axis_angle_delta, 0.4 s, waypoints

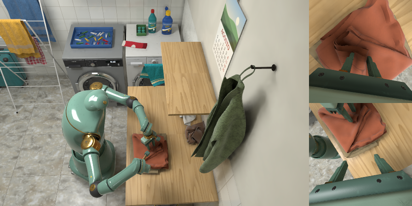R 473 -404 1020, 12 32 -94, 94 -34 0, 80. L 538 -209 919, 16 -20 -97, -76 -65 0, 38. Base. Camera 468 -974 2450, 6 60 -80, 100 -6 3

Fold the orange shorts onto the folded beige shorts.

right position: 0.0 0.0 0.0; rotation: -0.85 0.00 0.52 0.1
left position: -0.1 0.0 0.0; rotation: -0.43 -0.90 -0.03 0.4; gripper: 1.8
base: 0.0 0.0 0.0
